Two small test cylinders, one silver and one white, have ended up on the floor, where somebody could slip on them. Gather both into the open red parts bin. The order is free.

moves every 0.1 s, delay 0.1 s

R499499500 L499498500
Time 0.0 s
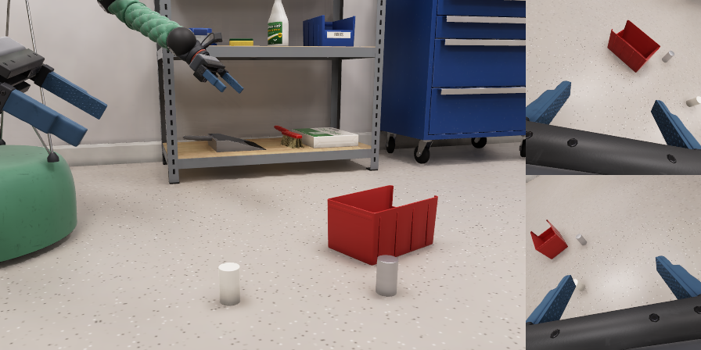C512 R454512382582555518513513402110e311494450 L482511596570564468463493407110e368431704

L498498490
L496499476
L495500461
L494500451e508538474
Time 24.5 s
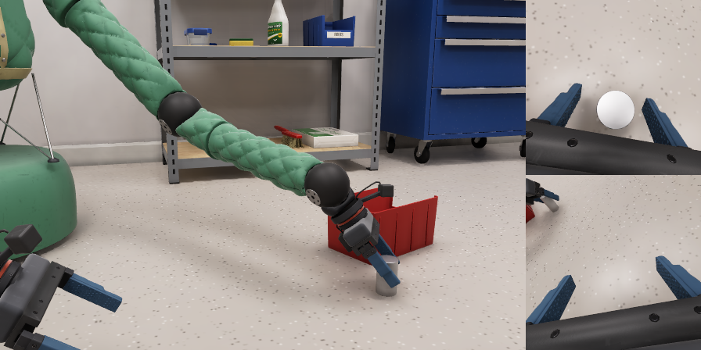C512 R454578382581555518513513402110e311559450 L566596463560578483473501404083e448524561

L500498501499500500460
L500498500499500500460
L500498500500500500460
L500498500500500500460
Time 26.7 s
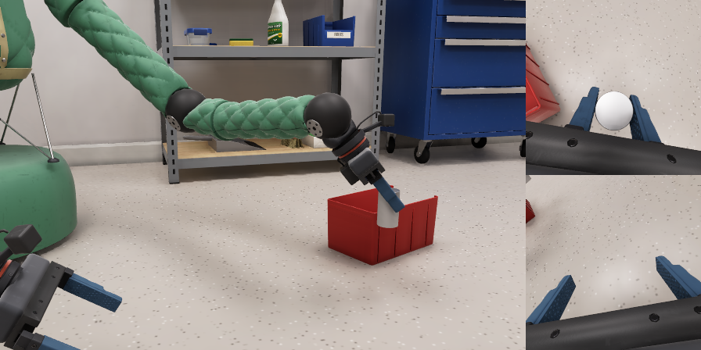C512 R454577382581555518513513402110e311559450 L567560470562578495492500400039e452522568

L501488548500480500500
L501497551500479500500
L501500550500479500500
L501501550501480500500e494507510
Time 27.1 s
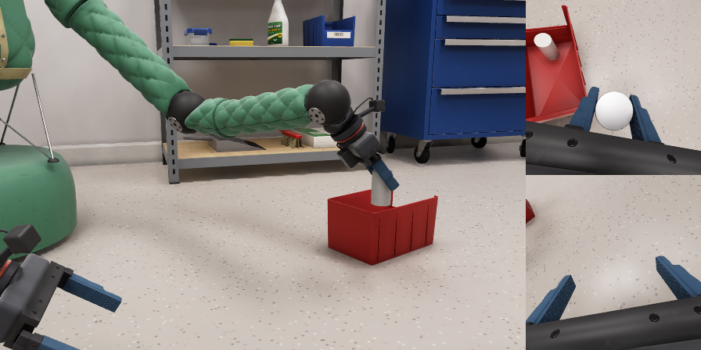C512 R454577382581555518513513402110e311559450 L567557490561578513522500402039e451524575

L501501552501480500500
L500502553500480500500
L500501552500481500500
L500500543500486500500
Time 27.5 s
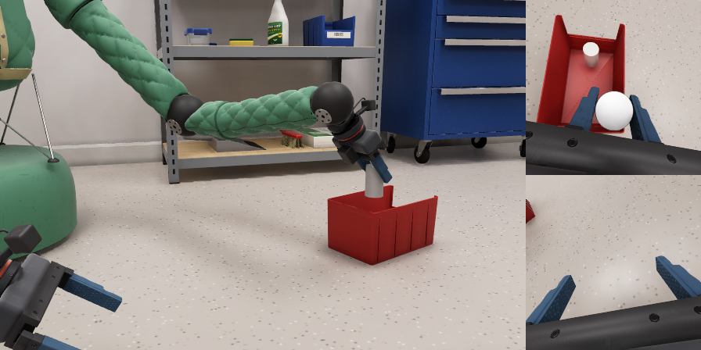C512 R454577382581555518513513402110e311560450 L568557511555578530548499412039e449527581

L500500530501491500500
L500499517501495500500
hold
hold
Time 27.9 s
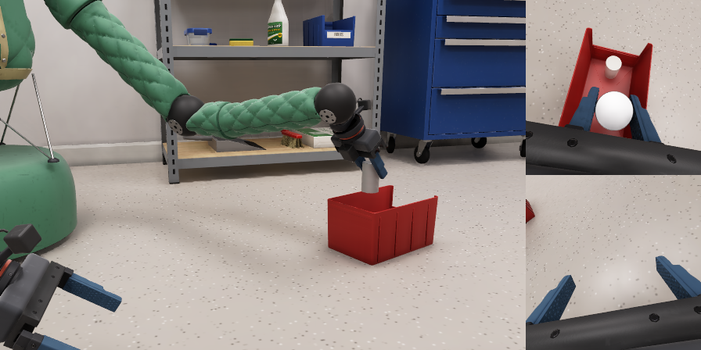C512 R454577382581555518513513402110e311560450 L569558522551578537558500419039e449528586

hold
L505509505
L511522510
L516534513
L519539514
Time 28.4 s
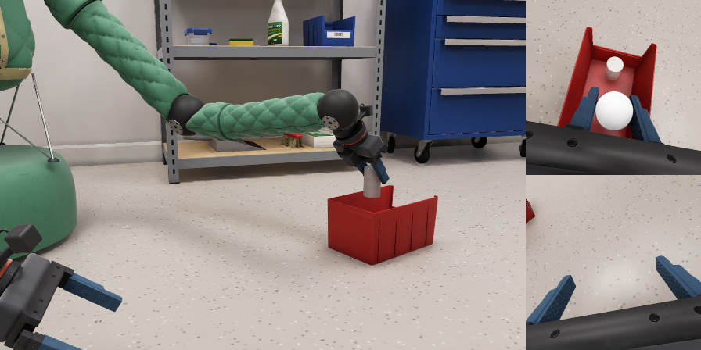C512 R454577382581555518513513402110e311560450 L571563524551578537558501419039e449527587

L520542516
L520542516499500500500
L515538512
L510532508
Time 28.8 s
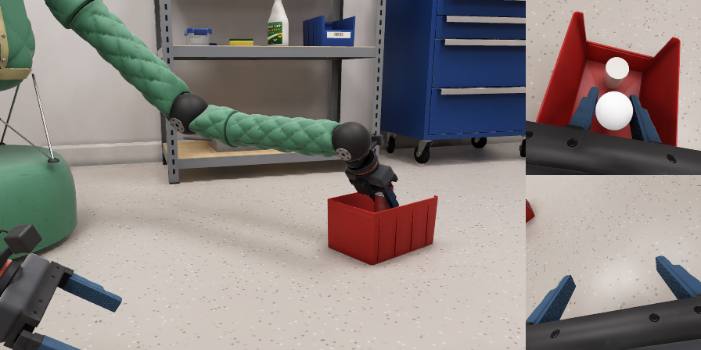C512 R454577382581555518513513402110e311560450 L580582530550578537558501419039e451526583

L505524504
L502515502
L500507500
hold
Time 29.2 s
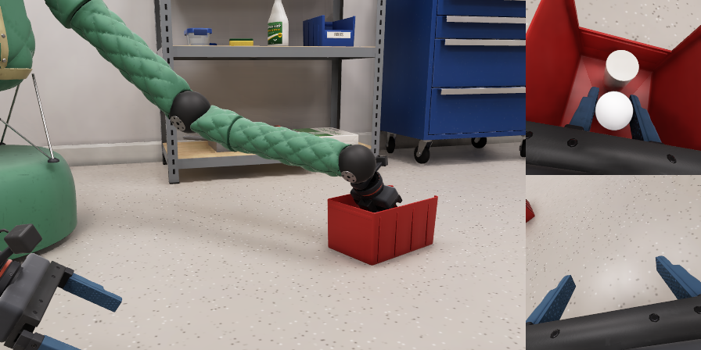C512 R454577382581555518513513402110e311560450 L583594533550578536558500419039e452524579

hold
L499499500500500500527
hold
hold
hold
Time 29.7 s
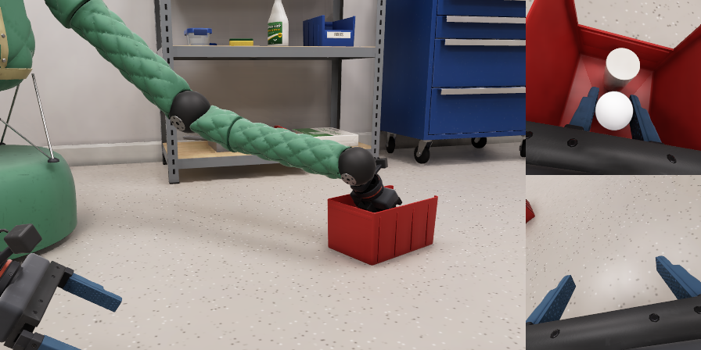C512 R454577382581555518513513402110e311560450 L583594533551578537558500419043e452524579

hold
L500497500
L500495500
L498485499
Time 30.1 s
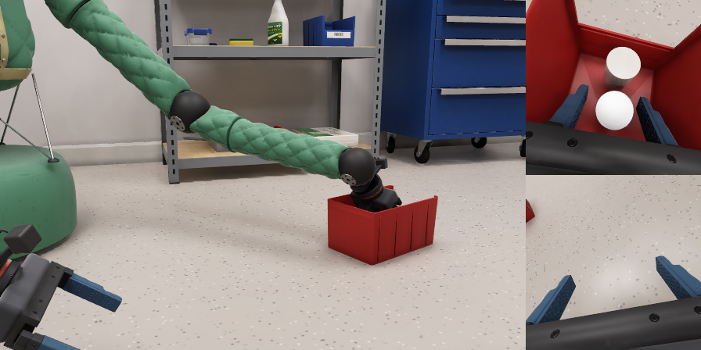C512 R454577382581555518513513402110e311560450 L583595532551578536558500419066e452524579

L496473498
L491462493e494504507
L485457489
L481455486
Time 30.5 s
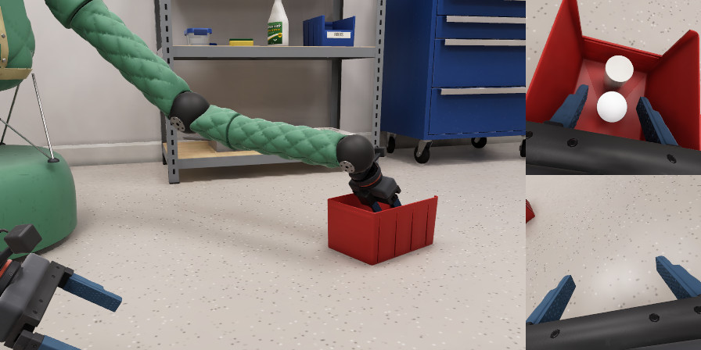C512 R454577382581555518513513402110e311559450 L581585531551578536558500419066e450526582

L481455486
L480455485
L480454485500500500540
L481457485500500500540
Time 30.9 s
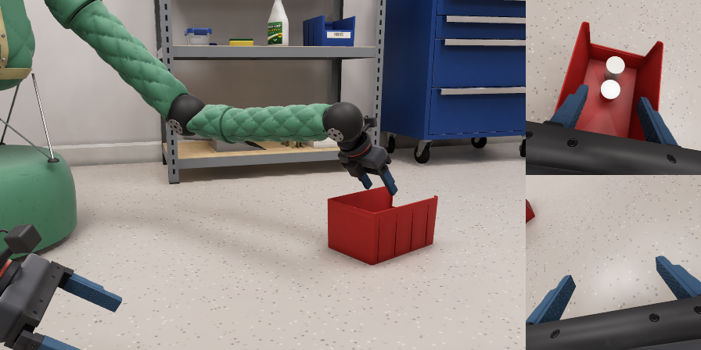C512 R454577382581555518513513402110e311559450 L572566525551578536558500419066e449527586

L482461487500500500540
L486469490500500500533
L490477493
L495488496
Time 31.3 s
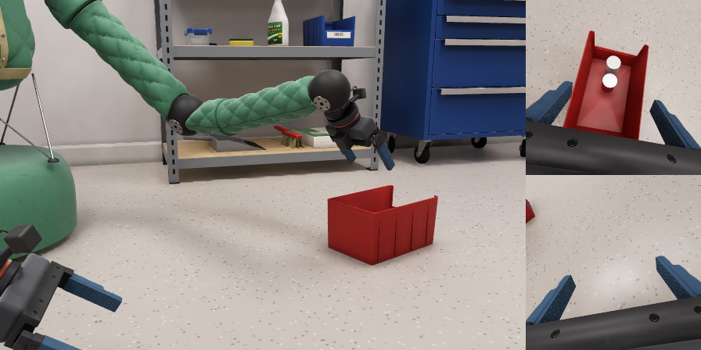C512 R454577382581555518513513402110e311559450 L565550520551578536558499418109e449527587

hold
hold
L500498500
hold
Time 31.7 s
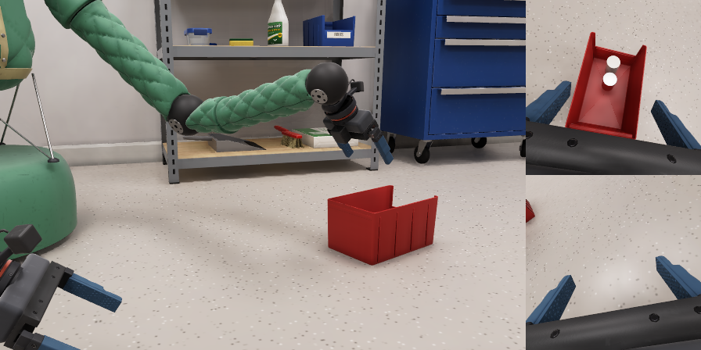C512 R454577382581555518513513402110e311559450 L564548519551578536558500418110e449527587

hold
hold
hold
hold
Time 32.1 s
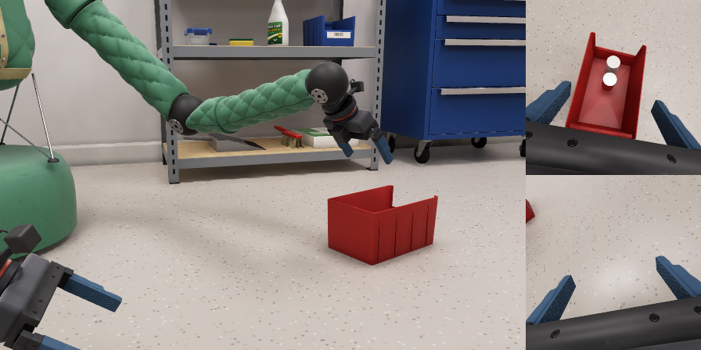C512 R454577382581555518513513402110e311559450 L564548519551578536558500418110e449527587

hold
hold
hold
hold
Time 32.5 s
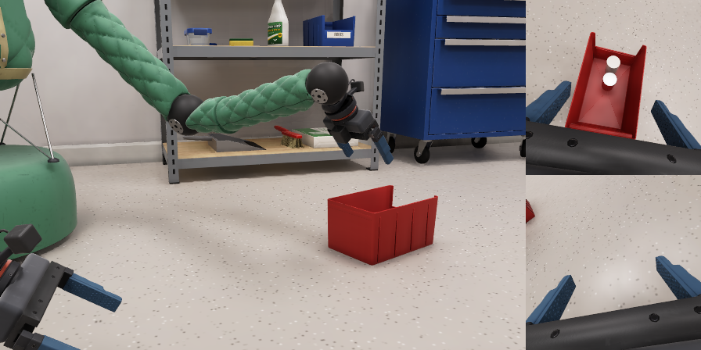C512 R454577382581555518513513402110e311559450 L564548519551578536558500418110e449527587

done
